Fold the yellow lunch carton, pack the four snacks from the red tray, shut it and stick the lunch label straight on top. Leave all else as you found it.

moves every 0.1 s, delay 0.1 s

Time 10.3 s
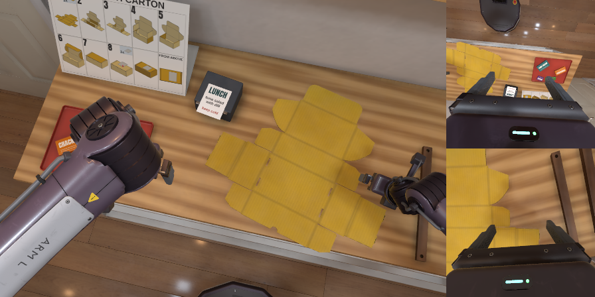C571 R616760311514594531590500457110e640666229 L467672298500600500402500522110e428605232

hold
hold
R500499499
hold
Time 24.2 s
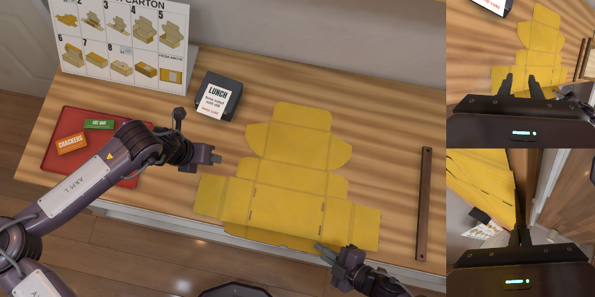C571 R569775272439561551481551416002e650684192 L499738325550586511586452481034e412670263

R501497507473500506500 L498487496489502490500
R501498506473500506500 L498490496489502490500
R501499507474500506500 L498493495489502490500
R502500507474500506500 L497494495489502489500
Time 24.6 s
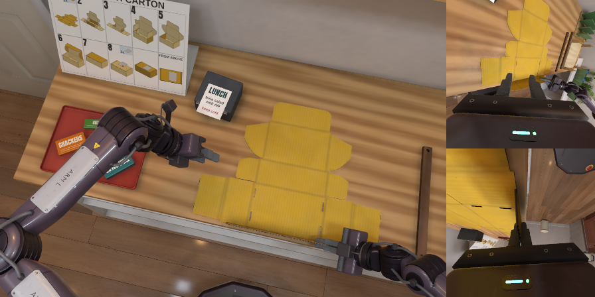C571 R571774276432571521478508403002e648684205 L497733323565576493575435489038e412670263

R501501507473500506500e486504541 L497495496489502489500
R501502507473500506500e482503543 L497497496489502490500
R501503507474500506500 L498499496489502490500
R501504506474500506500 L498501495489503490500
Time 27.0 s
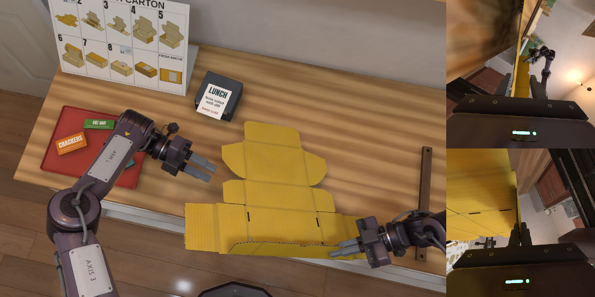C571 R572749266411541480509473404002e647679212 L499748316588518457533410529040e435684277

L501501499
hold
hold
R499499499500500501500 L506501494
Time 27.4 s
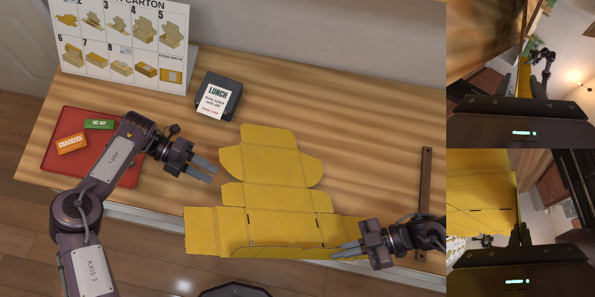C571 R572748266411540480509473404002e647679211 L500748316588518457533410529040e435684277

L518504488
L526507483
L527507481
L525507481
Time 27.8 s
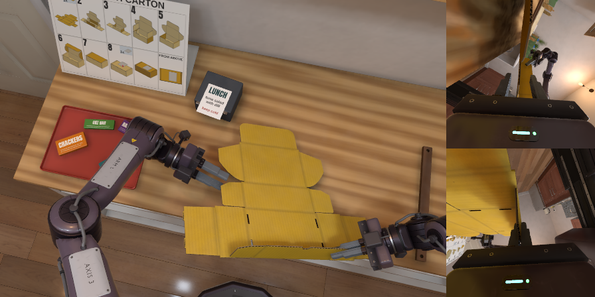C571 R572748266410539480509473404002e647679212 L510751310588519457533410529040e433690274

L523506484500500499500e504518494
L521505487e507516496
L521504489
L515502492
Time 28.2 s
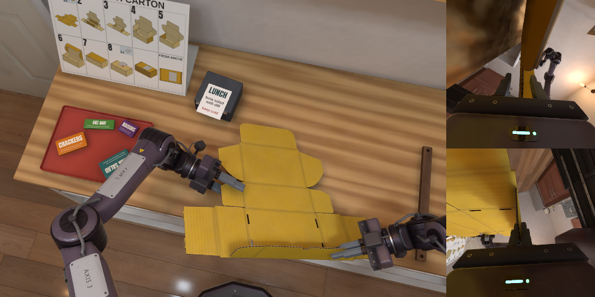C571 R572748266410539480509473404002e647679212 L518754305588518457532410529040e434696272

L506500495
L500499498
L499499499500499500460
hold
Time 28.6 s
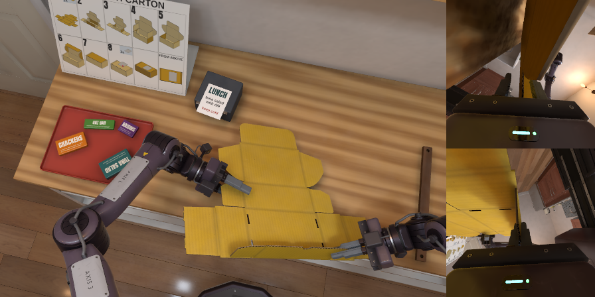C571 R572748266410539480509473404002e647679212 L521754304589518457532410529040e434699270

L499499498500500500500
hold
hold
hold
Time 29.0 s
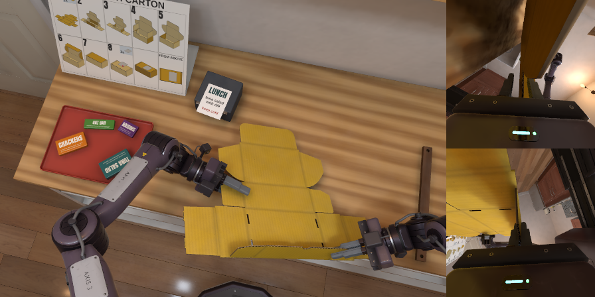C571 R572748266410539480509473404002e647679212 L521754304589518457532410529015e433699270

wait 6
L500499498
hold
hold
R499503501502502499500 L504502504509504498500
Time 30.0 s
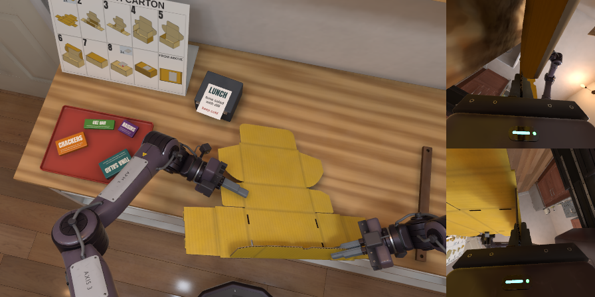C571 R573748266410540480509473404002e647679212 L521754304589518457532410529003e433698270

R500507503504504497500 L507506510517508496500
R500509505505504496500 L508506513521509495500
R500509505505504496500 L508505512522508495500
R498509505505504496500 L507504510522508495500
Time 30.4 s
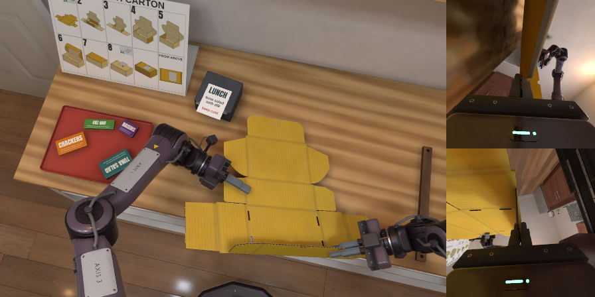C571 R573752268412546487503478402002e648680208 L524757309585523453528404503003e443693278

R497509505505504497500 L506505509523508495500
R498508505505504497500 L505506508523507495500
R499507505505504497500 L505507508523507494500
R499508505505504497500 L505508508523507494500
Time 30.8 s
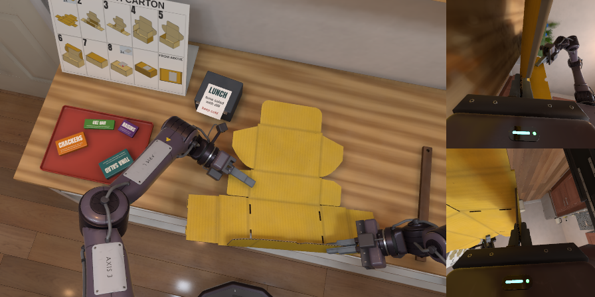C571 R572756270415553495497486401002e648681206 L527759313582532452519407469003e448689281

R499509505505504497500 L506507508523507494500
R498509505505503497500 L505507507522506494500
R498509505505503497500 L504507505522505494500
R498508506505504497500 L504506505522505494500
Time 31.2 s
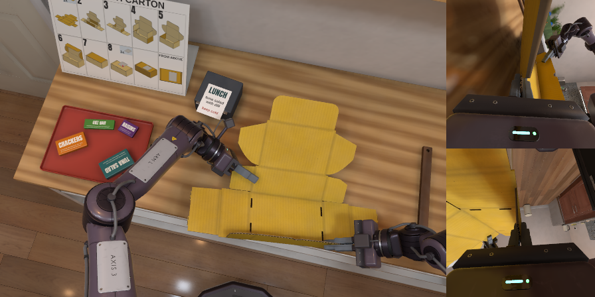C571 R572761273419559503491493401002e648682205 L529763317580540456506421439003e448688281

R498508506506504497500 L505506505522505493500
R498509506506504497500 L505507504522505493500
R498509505506503497500 L505508504522505493500
R497509505506503496500 L504509503522505492500
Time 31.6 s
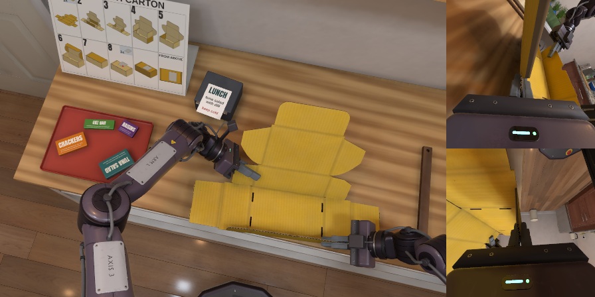C571 R572766275424564512485502401002e648683204 L531766320581546464494445417003e446688281

R497510505505503496500 L503510503522504492500
R497511506505503497500e498503505 L502510503522504492500
R497511505506503497500 L502510503522504492500
R497511505506503496500 L502511502521503492500
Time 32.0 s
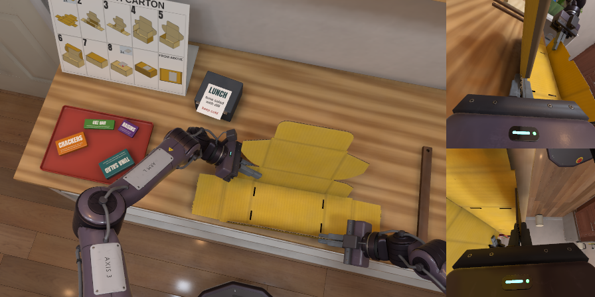C571 R571771278429568521481510402002e648684204 L532770323584546473483477404003e444690279

R497510504505503496540 L503510501520503492500
R498506502503502498540 L502506500513502495500
R499503500502501500540
R499503500501500500540
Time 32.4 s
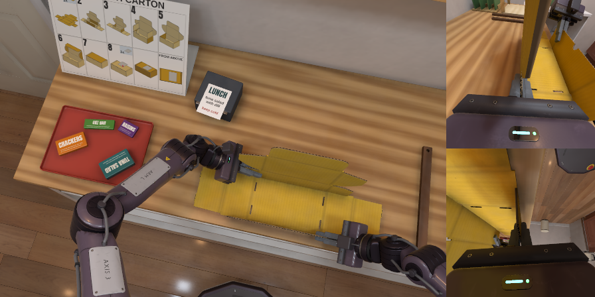C571 R571774280434570527479517404003e648685204 L533773324588544481478501402003e443692278

R499501500500500500539
R500499499
hold
hold
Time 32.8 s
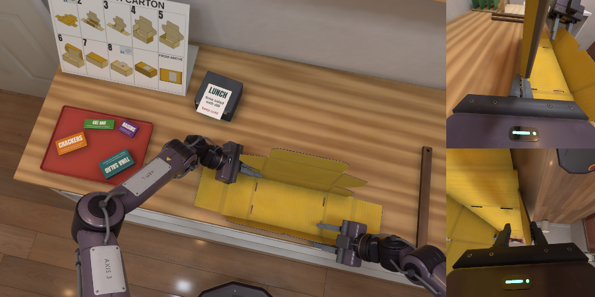C571 R571775280434570528478517404042e648685204 L534774324588544480478500402003e443692278

hold
hold
hold
hold
hold
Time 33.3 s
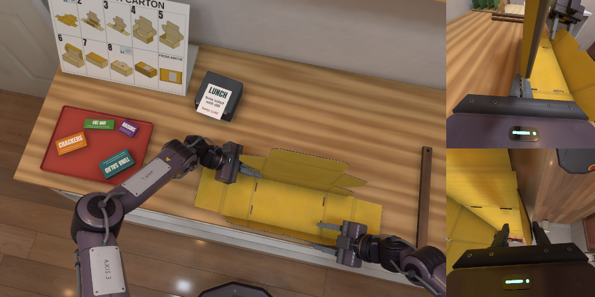C571 R571775280434570528478517404049e648685204 L533774324588544481478500402003e443692278

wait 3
R512501498507499501500
R524502498515499501500
R529503498518499500500
R527502500517498500500
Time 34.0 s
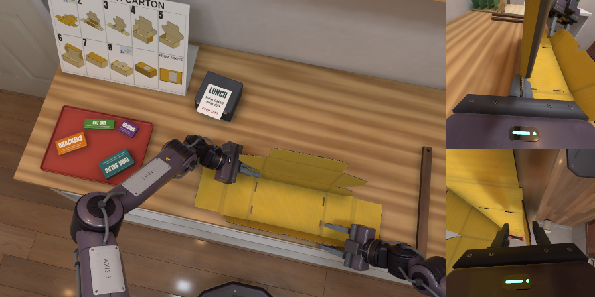C571 R579776280433563538480534408049e649684197 L533774324588544481478500402003e443692278

R523500505511499501500
R517497512505499502500
R509494520497500502500
R501491525490500502500
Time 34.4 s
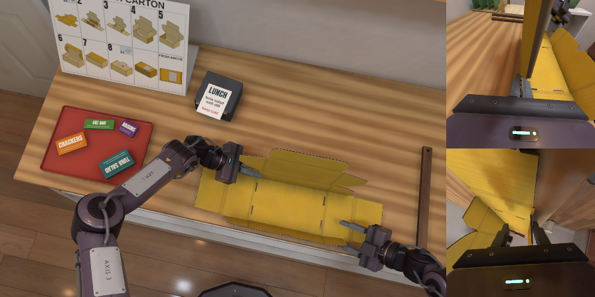C571 R587775285431559542480541411050e649684197 L533774324588544481479500402003e443693278

R492487524489500502500
R483484520491500502500
R476486514
R471490509498500501500e495501516
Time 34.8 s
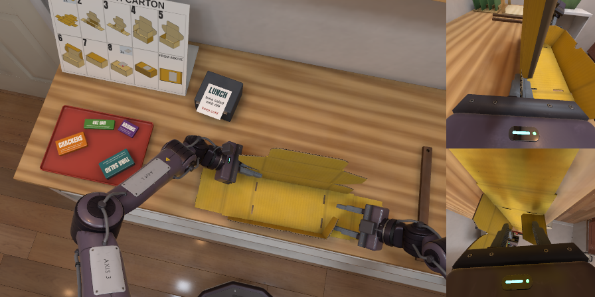C571 R581770294429562534480528406050e647685206 L533774324588544481478500402003e442693277

R469497501
R470505495
R472511488
R478512484
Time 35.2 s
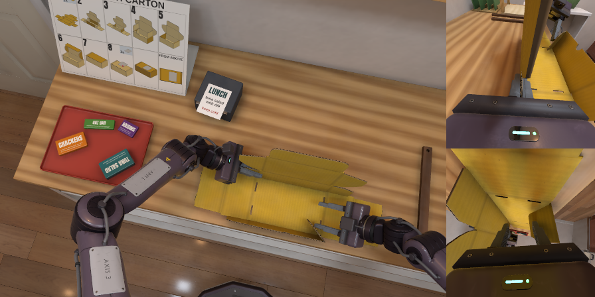C571 R569771292429561534479527406049e645688209 L533774324588544480478500402003e443692278

R487507488
R498501497
R512494507
R526490514499500500500
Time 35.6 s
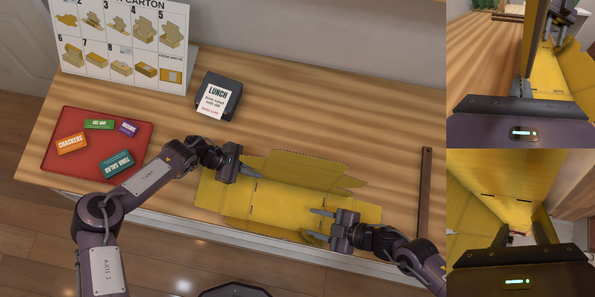C571 R566773290429561534479527406049e645689209 L533774324588544480478500402003e443692278

R535496511496500500500
R539505503492500502500
R542506498490500502500
R544503498491500502500
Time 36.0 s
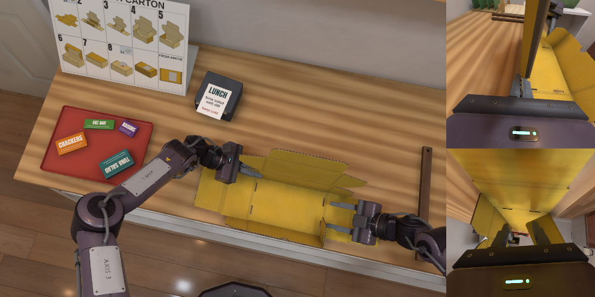C571 R583773294427563528479519404049e646686210 L533774324588544480478500402003e443692278

R542501508493500502500
R535502519494500501500
R515502529
R494504529
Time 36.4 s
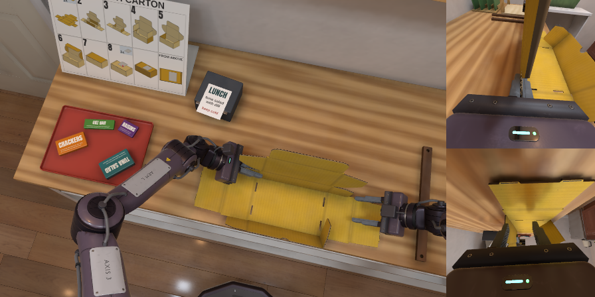C571 R600774302426563522478508403049e642686220 L534774324588544480478500402003e443692278

R479503515501500499500e490504516
R474502496503500499500e501502497
R478501481505500498500
R484500475507501498500
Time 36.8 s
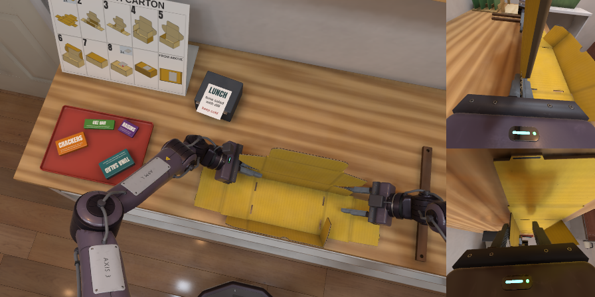C571 R591776304427564523479511403050e640687222 L533774324588544481478500402003e442692278

R483500477508500499500
R479500483508499499500
R474500491506500499500
R471500498504500499500
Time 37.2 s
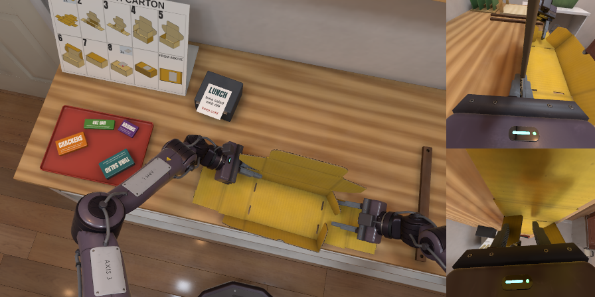C571 R582776295429562532478523405050e645688210 L533774324587544479477500403003e443692278

R472499505
R473499511501499500500
R478500518
R485501521
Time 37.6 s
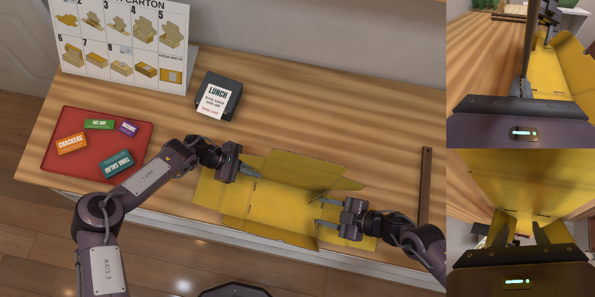C571 R571776300429562532479525406049e642691216 L533774324588544480478501402003e443692278

R492500514
R498496503
R506478495
R514460489
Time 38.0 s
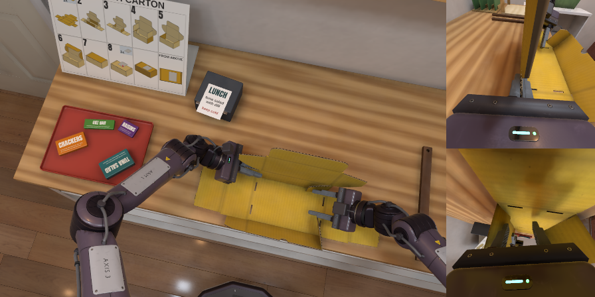C571 R570775304429562532479525405049e640692218 L533774324588544481478500402003e442692278

R526461483499500500500e516476480
R535472478497500501507e514477477
R540483474495500501500
R541491470494500501522
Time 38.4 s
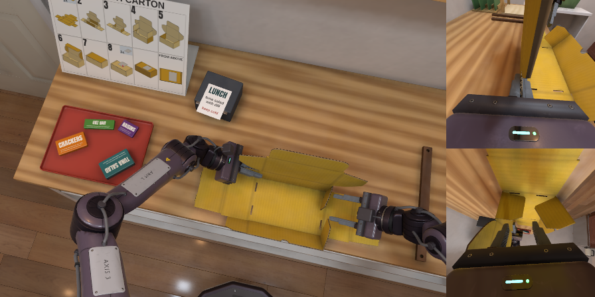C571 R585760294429563530479521405052e648680205 L533774324588544481478500402003e443692278

R538499466494500502500
R536505463494500502519
R536509462493500501500 L499499500500500498500
R536511464493499501515 L498499500500500496500
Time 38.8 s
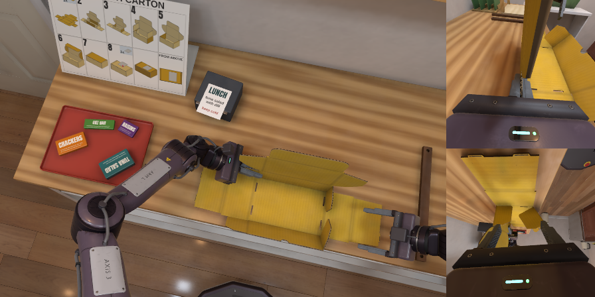C571 R600761281427564525478513403085e651677196 L533774324588544480478500402003e443692278

R535514467494499501500 L497498500500500494500
R532519470494500500510 L496497501499500493500
R528528472494500500500 L496497500499500492500
R522532476495500501500 L496498500499500492500
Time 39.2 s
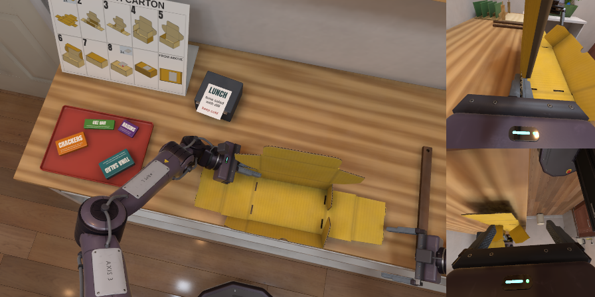C571 R617770266426565518478503402110e651676192 L532773324592535480478500402003e444696276

R512521485
R503506496 L498501499500500497500
hold
hold
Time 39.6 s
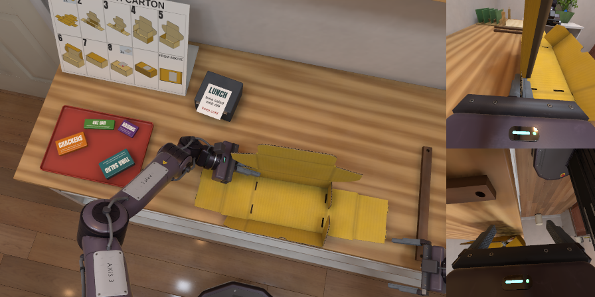C571 R620776262426565517478500402110e651678194 L532772324593532480478500402003e444697276

hold
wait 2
R498499501
hold
hold
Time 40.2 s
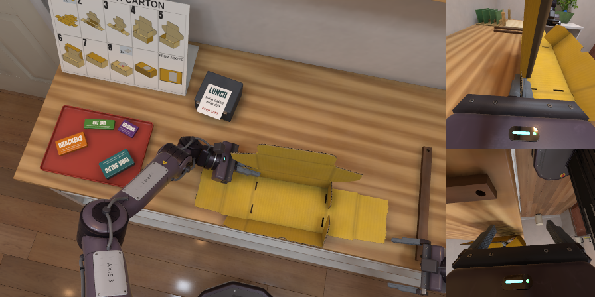C571 R620776262426565517478500402110e651678194 L532772324593532480478501402003e444698276

hold
R488501503
R478502507500499499500
R474502508
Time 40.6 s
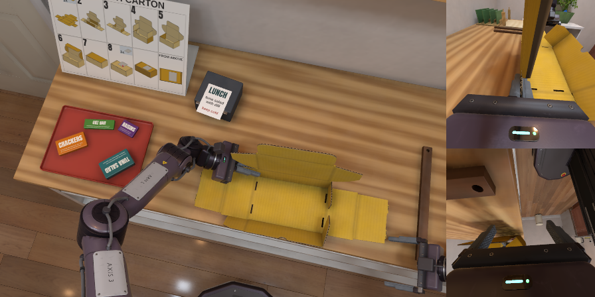C571 R615777264426565516479500402110e651679195 L532772324593532480478501402003e444698276

R475500507500500499500e500501506
R478493505500500494500 L499503498501500500500
R481485504502500487500 L500504498501500503500
R482482504507501485500 L502504498502500506500
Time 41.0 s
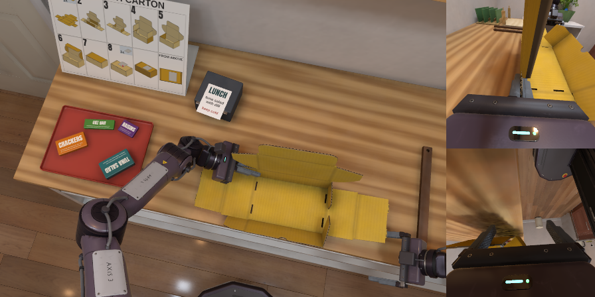C571 R607775266431570516479502402110e651678195 L532772324592534480478501402003e443697276

R480481505512501485500 L502503498502500508500
R477482505513502485500 L502501499502500506500
R475482506512503485500 L501500499502499504500
R473483506510503486500
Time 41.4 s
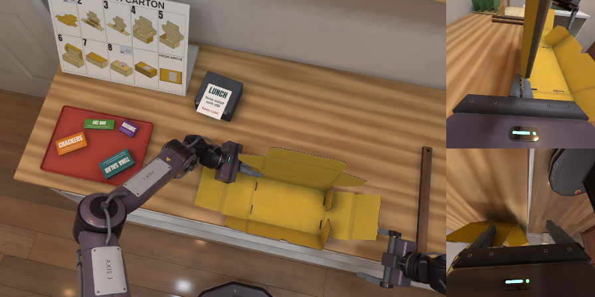C571 R597767269452581532479525406110e652672184 L534774324588543480478500402003e443693278

R472485507508503487500
R470489508508503488500
R469493509508503489500
R471497508509503490500
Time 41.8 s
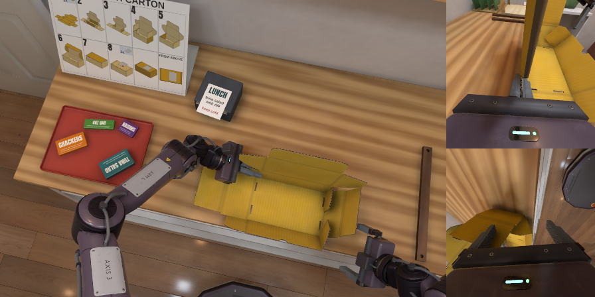C571 R586762273467584544480539410110e652673186 L533774324588544481478500402003e443693278

R473501507511503491496
R479504507513503491500e496515519
R486505508515504491488
R493503510512504493500
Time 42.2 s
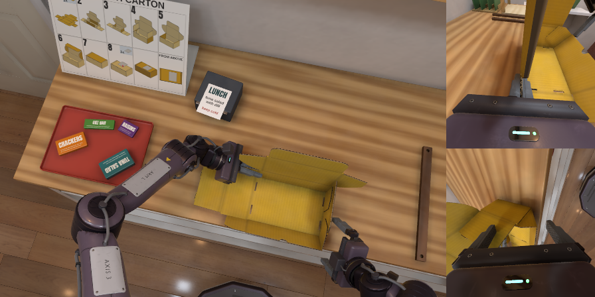C571 R575763277484577562483560422100e650681196 L533774324588544481478501402003e443693278

R497502510507502495480
R498500513504501496500 L500500499500500500500
R498499514501501498489
R499497515500501499500
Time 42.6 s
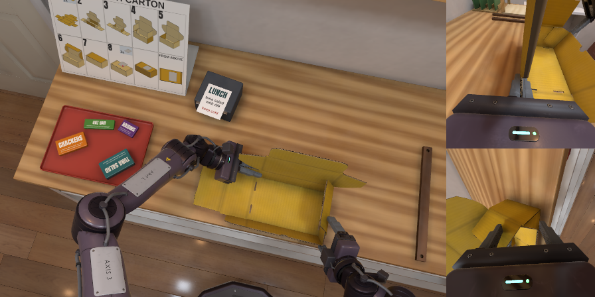C571 R574763282490573567484565426073e648685201 L533774324588544481478500402003e443693278

R499495514
R496496512500500499500 L501499498
R493498510499501498500
R491501506499501498500
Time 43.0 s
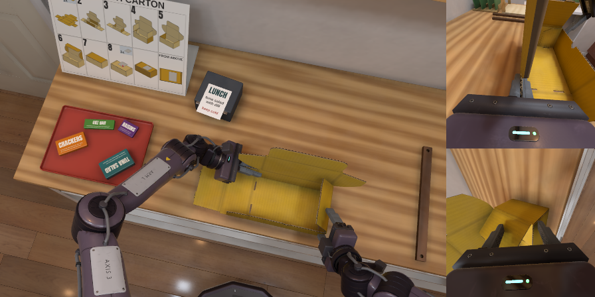C571 R573762287492574567484566426073e647686204 L533774325588544481479500402003e443693278

R490503504500502498500
R489505502499502497500
R489506502499502497507
R490507502499503497500
